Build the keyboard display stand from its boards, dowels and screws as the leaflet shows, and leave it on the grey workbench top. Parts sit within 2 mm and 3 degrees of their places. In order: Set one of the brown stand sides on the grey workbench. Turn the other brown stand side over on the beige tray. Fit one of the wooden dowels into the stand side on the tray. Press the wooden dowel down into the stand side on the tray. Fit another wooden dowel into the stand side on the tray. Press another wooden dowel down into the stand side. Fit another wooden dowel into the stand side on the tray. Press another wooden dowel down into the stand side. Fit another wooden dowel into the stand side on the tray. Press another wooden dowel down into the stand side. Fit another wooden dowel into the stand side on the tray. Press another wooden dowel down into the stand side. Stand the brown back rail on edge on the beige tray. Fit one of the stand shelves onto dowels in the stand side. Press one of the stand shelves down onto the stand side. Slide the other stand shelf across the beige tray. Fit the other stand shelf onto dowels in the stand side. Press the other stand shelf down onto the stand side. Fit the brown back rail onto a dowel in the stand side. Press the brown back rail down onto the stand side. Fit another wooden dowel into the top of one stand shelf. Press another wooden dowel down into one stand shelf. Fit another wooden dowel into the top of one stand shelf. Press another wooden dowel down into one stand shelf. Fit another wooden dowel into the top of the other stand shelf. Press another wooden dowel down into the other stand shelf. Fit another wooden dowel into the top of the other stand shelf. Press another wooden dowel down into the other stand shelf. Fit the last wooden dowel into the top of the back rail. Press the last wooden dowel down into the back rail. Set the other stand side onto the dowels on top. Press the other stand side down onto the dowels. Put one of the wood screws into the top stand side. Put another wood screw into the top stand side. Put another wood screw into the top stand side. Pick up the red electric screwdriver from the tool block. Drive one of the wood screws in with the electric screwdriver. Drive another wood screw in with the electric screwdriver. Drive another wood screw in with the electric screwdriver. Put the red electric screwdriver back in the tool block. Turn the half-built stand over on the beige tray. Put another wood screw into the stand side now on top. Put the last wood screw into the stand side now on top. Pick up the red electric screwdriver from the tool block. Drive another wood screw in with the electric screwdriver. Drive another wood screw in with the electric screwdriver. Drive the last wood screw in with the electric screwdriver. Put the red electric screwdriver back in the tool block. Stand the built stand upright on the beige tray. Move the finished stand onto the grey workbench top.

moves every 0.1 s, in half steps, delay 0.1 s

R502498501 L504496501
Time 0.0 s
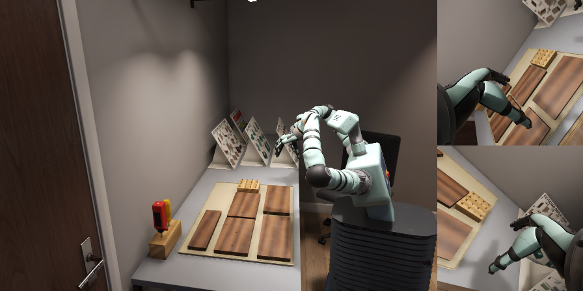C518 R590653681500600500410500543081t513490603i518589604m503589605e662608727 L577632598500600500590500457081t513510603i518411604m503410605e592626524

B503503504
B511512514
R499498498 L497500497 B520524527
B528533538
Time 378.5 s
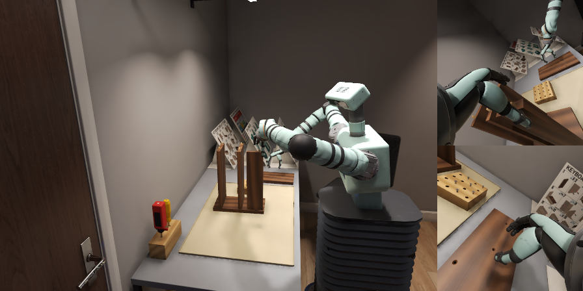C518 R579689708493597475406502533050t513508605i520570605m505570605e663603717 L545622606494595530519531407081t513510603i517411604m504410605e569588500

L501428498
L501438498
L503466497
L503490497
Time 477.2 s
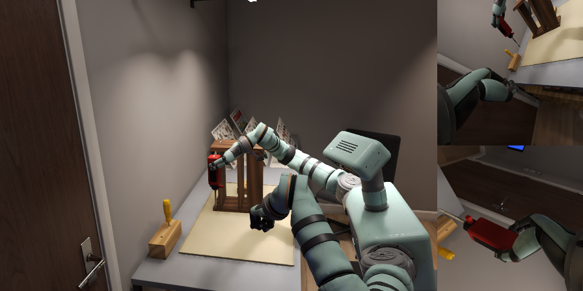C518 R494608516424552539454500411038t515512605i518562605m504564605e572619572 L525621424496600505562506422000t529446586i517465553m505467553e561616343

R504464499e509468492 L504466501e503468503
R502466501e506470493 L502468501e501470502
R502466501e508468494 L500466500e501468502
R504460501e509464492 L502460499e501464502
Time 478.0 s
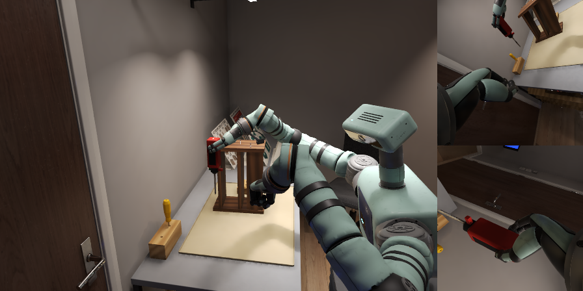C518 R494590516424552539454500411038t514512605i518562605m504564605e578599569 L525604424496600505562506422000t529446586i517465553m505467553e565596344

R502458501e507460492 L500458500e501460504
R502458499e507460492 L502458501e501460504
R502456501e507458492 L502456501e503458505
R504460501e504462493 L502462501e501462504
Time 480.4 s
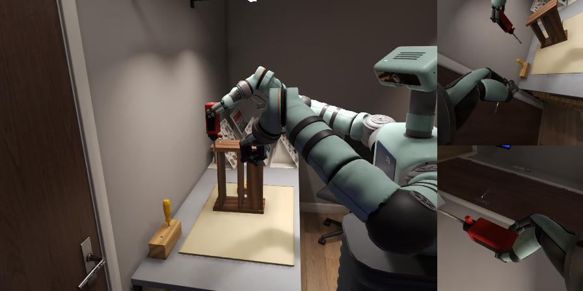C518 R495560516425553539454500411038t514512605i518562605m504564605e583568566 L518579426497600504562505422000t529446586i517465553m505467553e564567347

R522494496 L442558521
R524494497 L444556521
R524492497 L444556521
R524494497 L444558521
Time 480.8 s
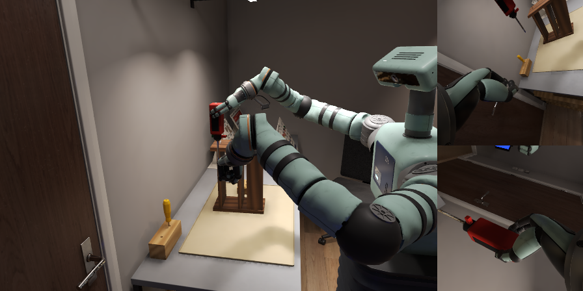C518 R499560515424552538455500411038t514512605i518562605m504564605e586567568 L502594432498600504562505422000t529446586i517465553m505467553e555577355

R522494496498498499500 L443558523
R520494497 L448552520499498502500
R513496499 L471528513
Rt499520496m501495499
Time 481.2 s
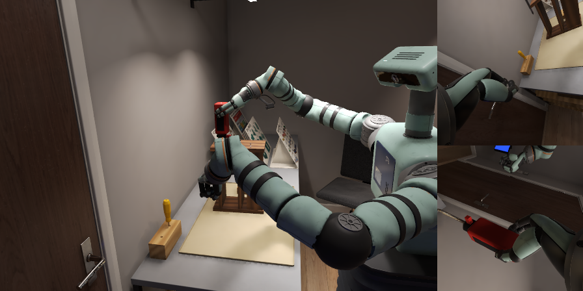C518 R502560514424553537455499411038t514512605i518562605m504564605e587567569 L491606436498600504562504422000t529446586i517465553m505467553e551583361

hold
L504496499
hold
hold
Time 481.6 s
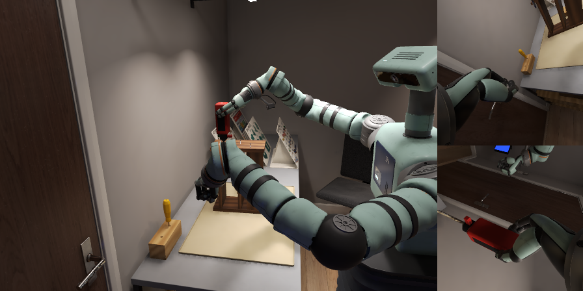C518 R503560514424553537455499410038t513512604i518562605m505564605e587567569 L490607436497600504562505422000t529446586i517465553m505467553e550584362

R500496500
hold
hold
hold
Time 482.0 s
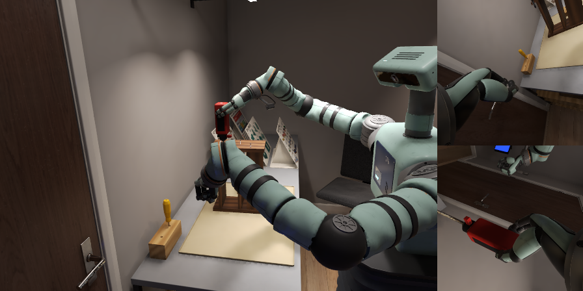C518 R502560514424553537455499410038t513512604i518562605m505564605e587567569 L490607437497600504562505422000t529446586i517465553m505467553e550584362

hold
R504496499 B500496500
B500488500
B499481500
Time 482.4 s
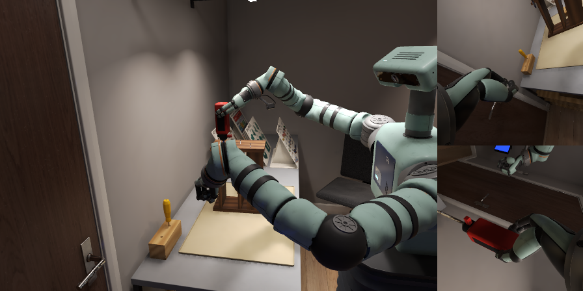C518 R503560514424553538455499410038t513512604i518562605m505564605e587567570 L490607437497600504562505422000t529446586i517465553m505467553e550584363

B499474500
B499466500
Rt501520496i498485496 B499459500
B498453500
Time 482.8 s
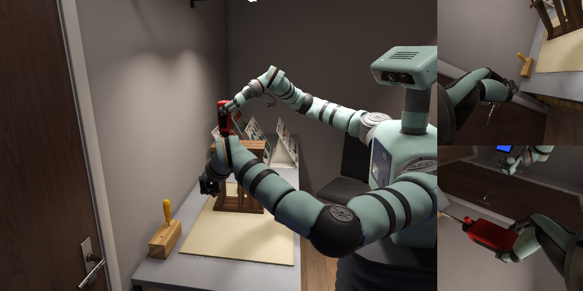C518 R505560525424553537455499410038t513512604i518562605m505564605e590567581 L492607448497600504562505422000t529446586i517465553m505467553e553584374

B498448500
B498444500
B498439500
B498435500
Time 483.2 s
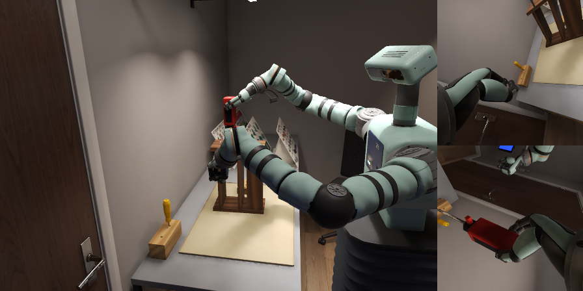C518 R511560551424553537455499410038t513512604i517562605m505564605e597567610 L499607473497600504563505422000t529446586i517465553m505467553e560584403

B498433500
B497432500
B497431500
L505496497 B498430500
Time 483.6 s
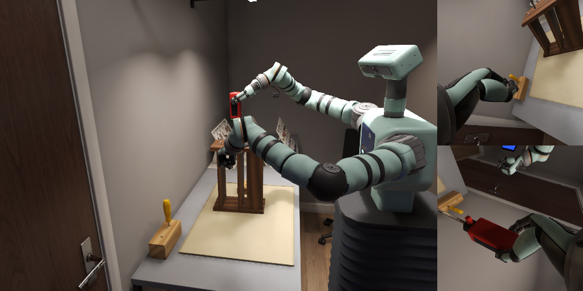C518 R517560577424553537455499410038t513512604i517562605m505564605e602567632 L505607499497600504563505422000t529446586i517465553m505467553e565584425

B498431500
B498433500
B498435500
B498438500
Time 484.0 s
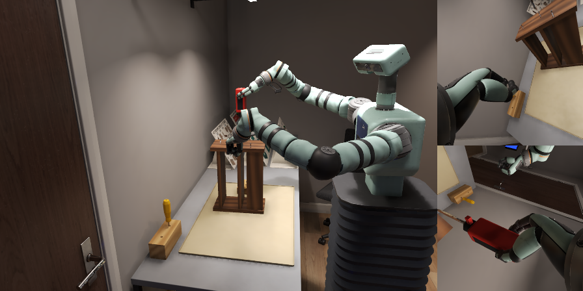C518 R526560611424553537455499410038t513512604i517562605m505564605e611567669 L513607533497600504563505422000t529446586i517465553m505467553e574584461

B498443500
B498448500
R503494490502500501500 B498453500
B498459500
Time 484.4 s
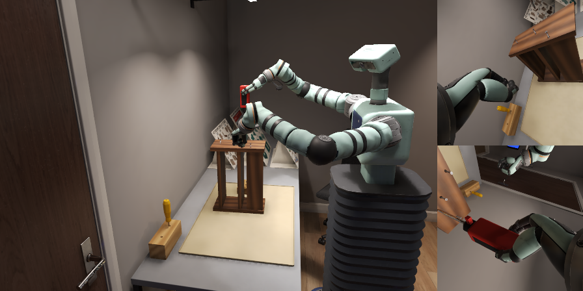C518 R531560633424553537455499410038t513512604i517562605m505564605e615567687 L518607555497600503563505422000t529446586i517465553m505467553e579584480

B499465500
B499472500
B499480500
B500487500
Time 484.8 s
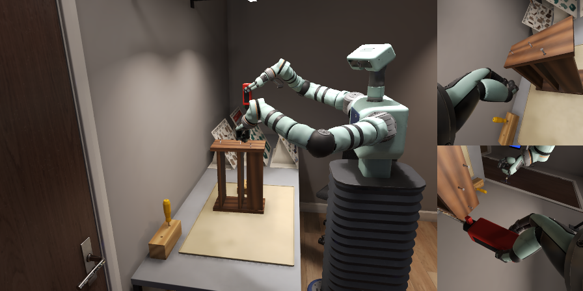C518 R535560648424553537456499410038t513512604i517562605m505564605e619567702 L522607570497600503563505422000t529446586i517465553m505467553e583584495

R503494490
hold
hold
hold
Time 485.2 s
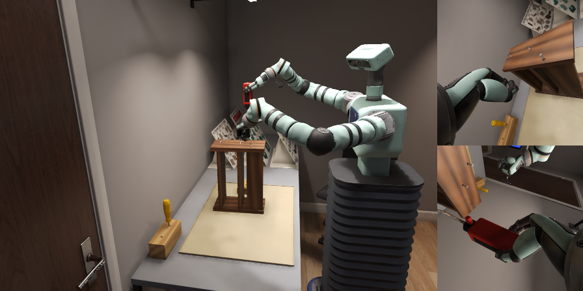C518 R535560651424553537456499410038t513512604i517562605m505564605e620567706 L523607573497600504563505422000t529446586i517465553m505467553e583584498

hold
hold
R481494488
R456490466
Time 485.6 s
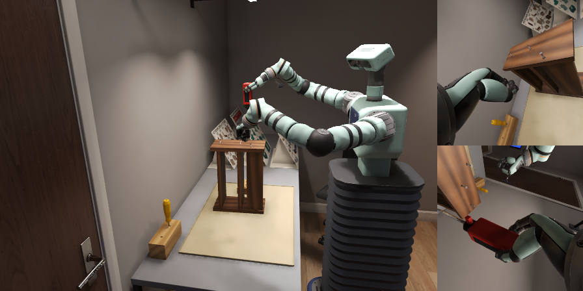C518 R534560650424553538455499410038t513512604i517562605m505564605e618567704 L523607573497600504563505422000t529446586i517465553m505467553e583584498

R447484453
R447480451
R448478456501500502500
R452476459i500485496m499495498
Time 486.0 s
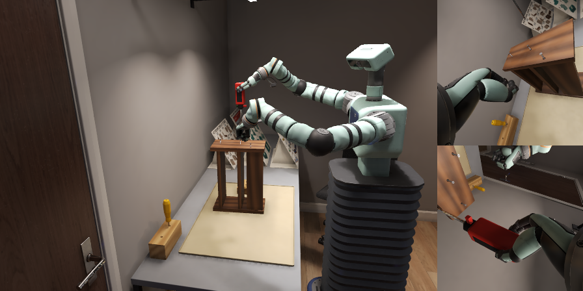C518 R522558641424553538455500410038t514512604i517562605m505564605e609565691 L522607573497600504563505422000t529446586i517465553m505467553e583584498

R453478461
R453482461
R451490461501500502500
R449500460
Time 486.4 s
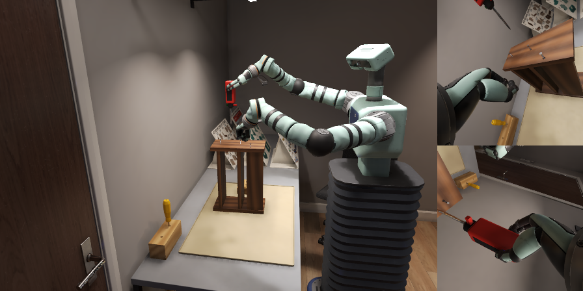C518 R511555633424553538455500411038t514512604i517562605m504564605e604562680 L523607573497600504563505422000t529446586i517465553m505467553e583584498

R454518464
R463534469
R478538481501500504500
R493536494
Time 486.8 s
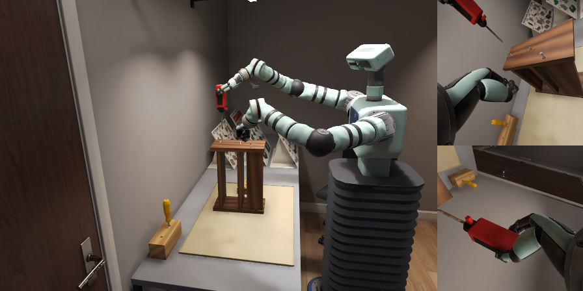C518 R500559625424552538455501410038t514512605i517562605m504564605e599563666 L522607572497600504563505422000t529446586i517465553m505467553e583584498

R502528501
R506520502
R506510502
R504500499
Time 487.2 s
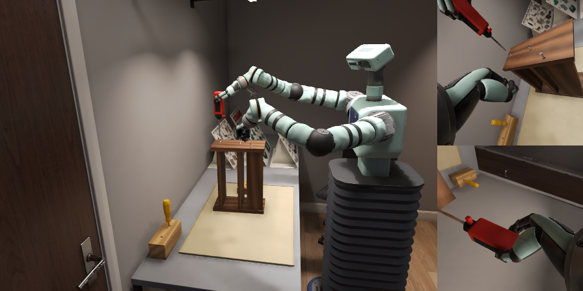C518 R499567624423551539455500411038t514512605i517562605m504564605e598568667 L523607573497600504563505422000t529446586i517465553m505467553e583584498

hold
hold
hold
hold
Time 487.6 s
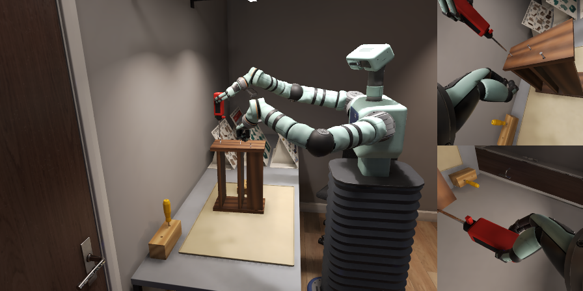C518 R498567624423551538455500410038t514512605i517562605m504564605e598568667 L522607572497600504563505422000t529446586i517465553m505467553e583584498

R507494504
R508494507
hold
hold
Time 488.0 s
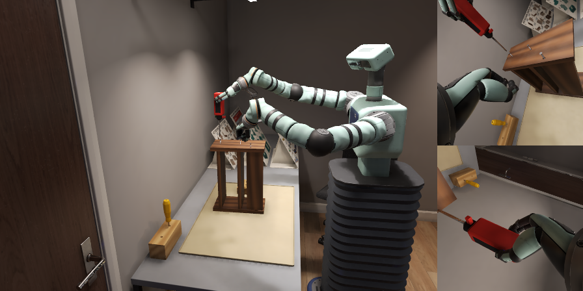C518 R499567624423551538455500411038t514512605i517562605m504564605e599568667 L522607573497600504563505422000t529446586i517465553m505467553e583584498

R504500499501500498500
R504504495501500496500
R504504495
R503502497501500498500
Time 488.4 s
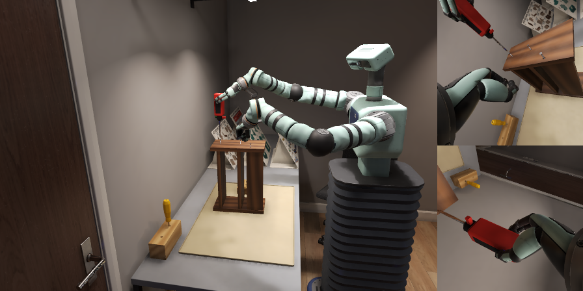C518 R499568623424552539456501410038t514512605i517562605m504564605e598568666 L522607573497600504563505422000t529446586i517465553m505467553e583584498

hold
hold
Rt499520496m500496499
R506496502
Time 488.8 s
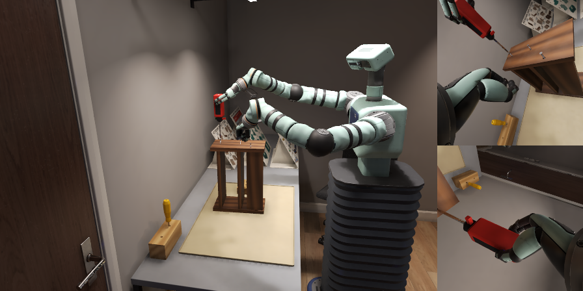C518 R498569623424553539456502410038t514512605i517562605m504564605e598568665 L522607573497600504563505422000t529446586i517465553m505467553e583584498

hold
hold
hold
R504496499
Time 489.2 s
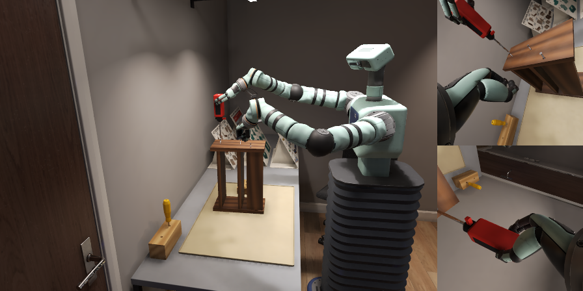C518 R498569623424553539456502410038t513512604i517562605m504564605e598568665 L522607573497600504563505422000t529446586i517465553m505467553e583584498

hold
hold
hold
R506496502
R506498500
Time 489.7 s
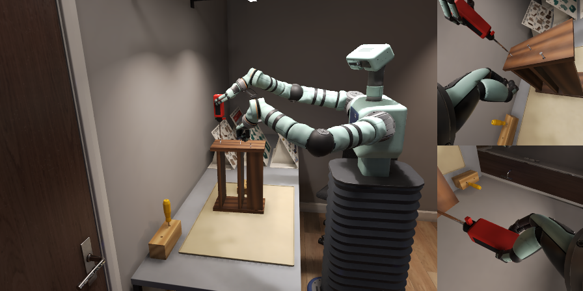C518 R498569623424553539456502410038t513512604i517562605m504564605e598568665 L522607573497600504563505422000t529446586i517465553m505467553e583584498

R506500500
R506502502
R503502503
R503502503
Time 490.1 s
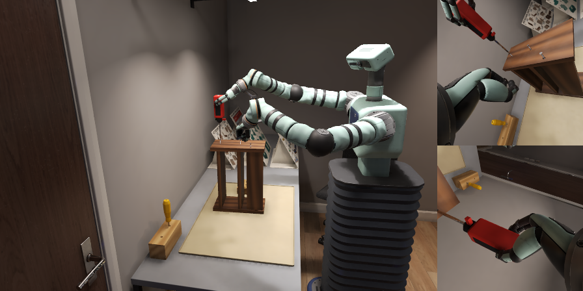C518 R498570622424553539456502410038t512512604i517562605m504564605e598569665 L522607573497600504563505422000t529446586i517465553m505467553e583584498

R504504501
R503506503
R503506503t503519496
R501508504
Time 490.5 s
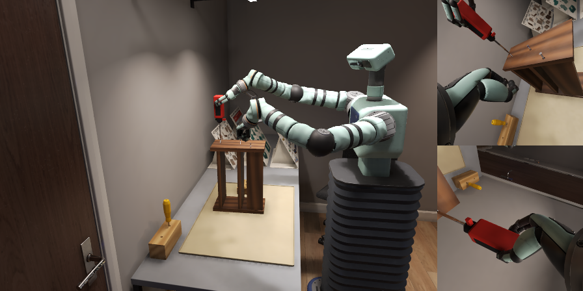C518 R499571622424552538456502410038t511512604i517562605m503564605e598569665 L523607572497600504563505422000t529446586i517465553m505467553e583584498

hold
hold
hold
hold
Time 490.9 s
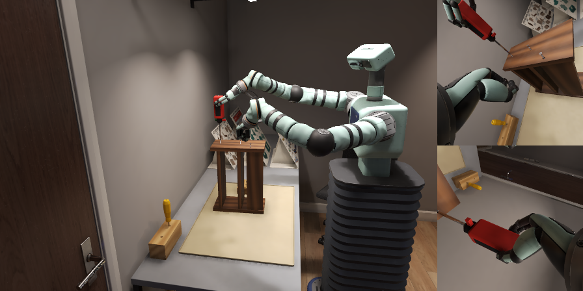C518 R498571622424553538456501410038t511512604i517561605m503564605e598569665 L523607573497600504563505422000t529446586i517465553m505467553e583584498

hold
R501508504t506534490i500477493m500491498
R501512504t509550476i500466484m500484495
R501514504t510554470i500462481m501481494
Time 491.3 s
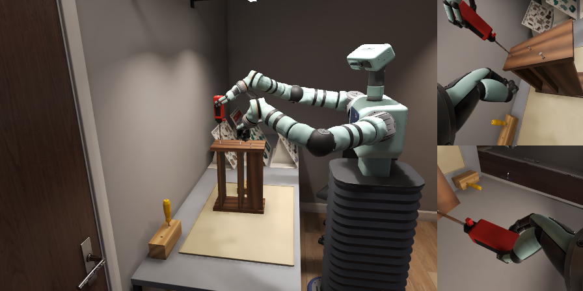C518 R498572622424552538456501410037t510513604i517561605m503564605e598570666 L523607572497600504563505422000t529446586i517465553m505467553e583584498

R498516508t511554469i500461480m501480494
R496518507m501480493
R494520507t511553468m501479492
R493522508
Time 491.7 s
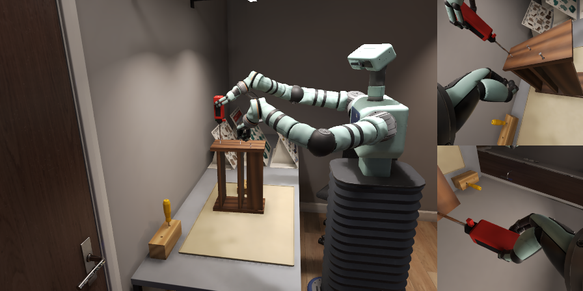C518 R499572622423552538456501410036t508514604i516561605m502564605e598570666 L523607572497600504563505422000t529446586i517465553m505467553e583584499

R493522508
R495522511
R495522511
hold
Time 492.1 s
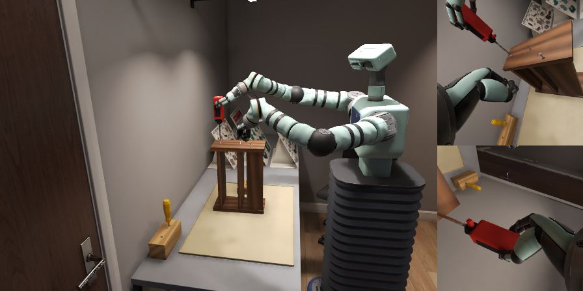C518 R498573621423552537456500410036t507514604i516562605m502564605e598571666 L523607572497600504563505422000t529446586i517465553m505467553e583584499

hold
hold
R497520510
R497520510
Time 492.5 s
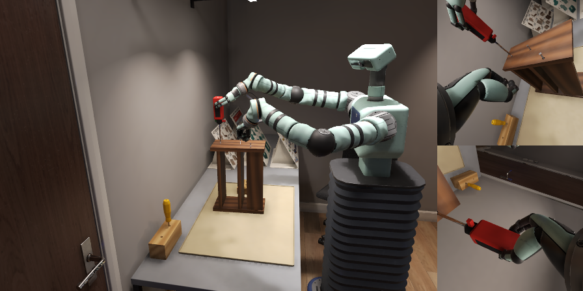C518 R498573622423552537456500410036t507514604i516562605m502564605e598571666 L523607572497600504563505422000t529446586i517465553m505467553e583584499

hold
R495520509
hold
R497520510
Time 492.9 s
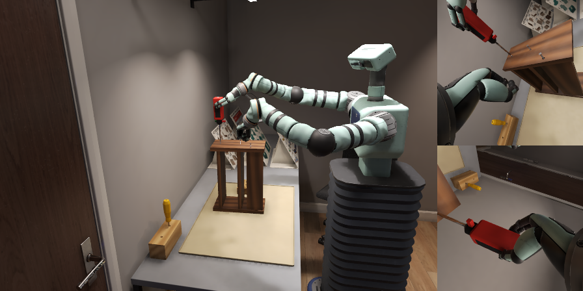C518 R498574622423552537457500410036t507514604i516562605m503564605e598571666 L523607572497600504563505422000t529446586i517465553m505467553e583584499

hold
hold
hold
R497518510
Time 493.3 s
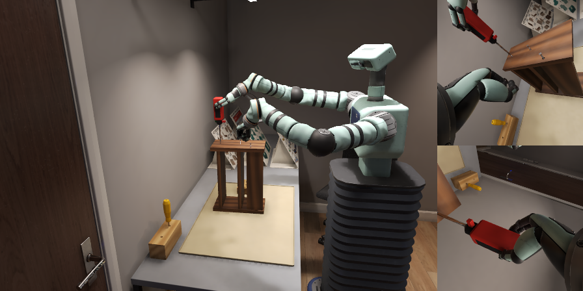C518 R498574622423552537457500410036t507514604i516561605m503564605e598572666 L523607572497600504563505422000t529446586i517465553m505467553e583584499

R497518510
R497518510
hold
R495518509
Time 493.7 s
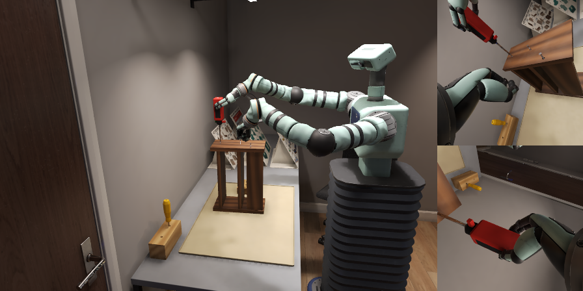C518 R498574622423552537457500410036t507514604i516561605m503564605e598572666 L523607572497600504563505422000t529446586i517465553m505467553e583584499

hold
hold
hold
hold
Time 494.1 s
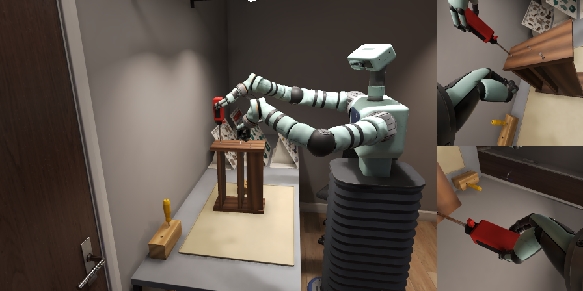C518 R498575622423552537457500410036t507514604i516561605m503564605e598572666 L523607572497600504563505422000t529446586i517465553m505467553e583584499

hold
hold
R500520508
R500524508
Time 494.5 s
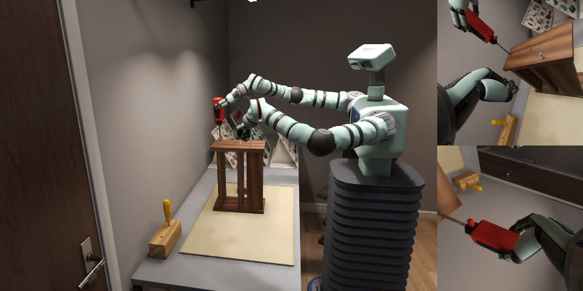C518 R498575622423552537457500410036t507514604i516561605m503564605e598572667 L523607572497600504563505422000t529446586i517465553m505467553e583584499

hold
R495522511
hold
R493522510
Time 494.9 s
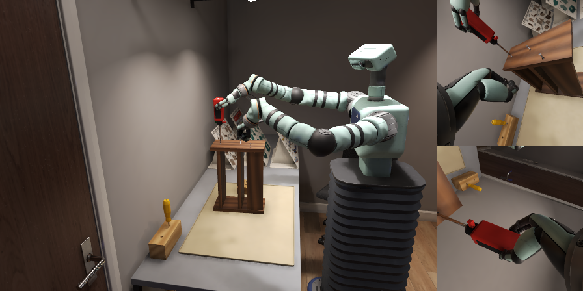C518 R498575621423552537457500410036t506515604i516561605m503564605e598573667 L523607572496600504563505422000t529446586i517465553m505467553e583584499

R495522511
hold
hold
R495522511
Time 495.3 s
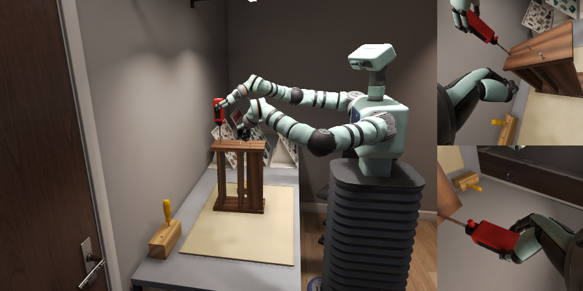C518 R498576621423552537457500410036t506515604i516561605m503564605e598573667 L523607572497600504563505422000t529446586i517465553m505467553e583584499

hold
hold
hold
hold
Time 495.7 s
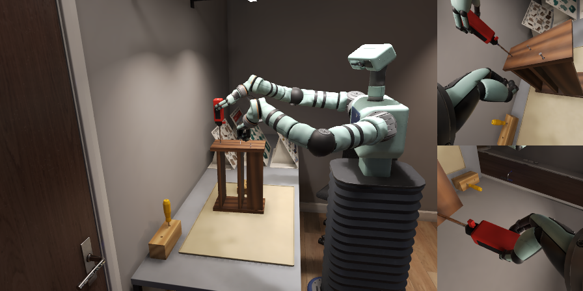C518 R498576621423552537457500410036t506515604i516561605m503564605e598573667 L523607572497600504563505422000t529446586i517465553m505467553e583584499

R497520510
hold
R497520512
hold
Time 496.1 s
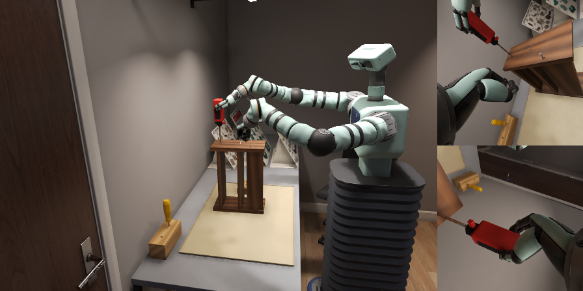C518 R498576621423552537457500410036t506515604i516561605m503564605e598573667 L523607572497600504563505422000t529446586i517465553m505467553e583584499

hold
hold
hold
R495520509
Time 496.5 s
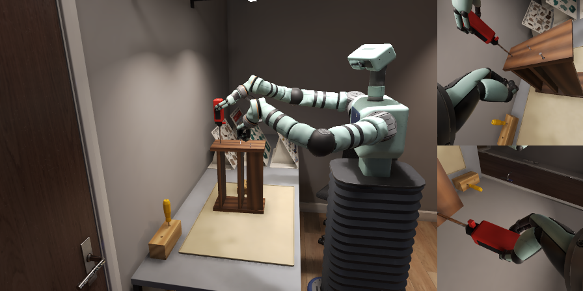C518 R498577622423552537457500410036t506515604i516561605m503564605e598573667 L523607572497600504563505422000t529446586i517465553m505467553e583584499

hold
hold
hold
R497518512
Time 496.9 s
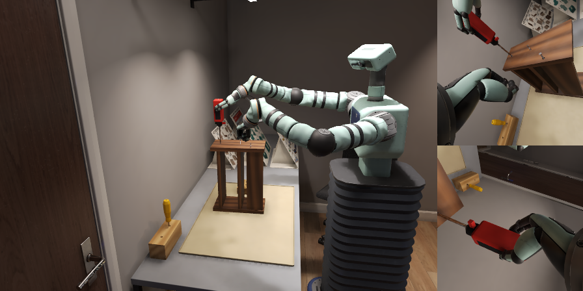C518 R498577621423552536457500410036t506515604i516561605m503564605e598574667 L523607572497600504563505422000t529446586i517465553m505467553e583584499

R497520512
hold
hold
hold
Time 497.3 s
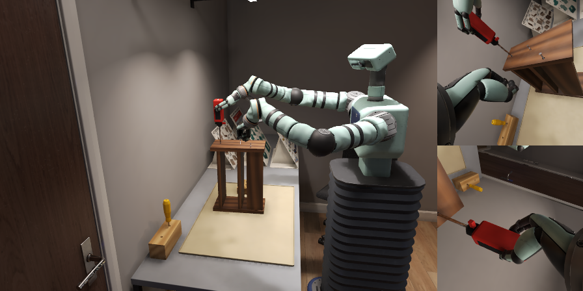C518 R498577621423552536457500410036t506515604i516561605m503564605e598574667 L523607572496600504563505422000t529446586i517465553m505467553e583584499

hold
hold
R497520510
R497524510
